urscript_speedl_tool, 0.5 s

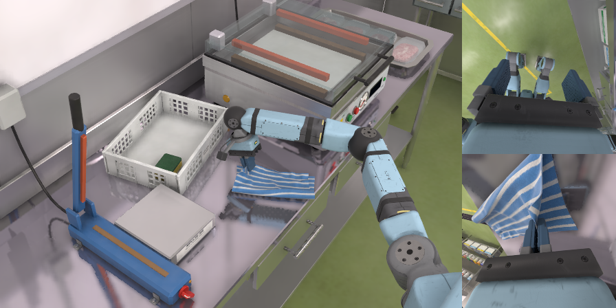R 70 1173 1270, 27 93 -24, -83 35 44, 3. L -30 1041 435, 0 100 0, -15 0 99, 94. Camera 2071, 1 66 75, 100 -1 0

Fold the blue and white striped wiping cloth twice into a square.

speedl(in_tool([-0.026, 0.029, 0.024, 0.16, 0.04, 0.06]), a=5) # right
rq_move(251) # right
speedl(in_tool([0.000, 0.000, 0.000, 0.00, 0.00, 0.00]), a=5) # left
rq_move(0) # left
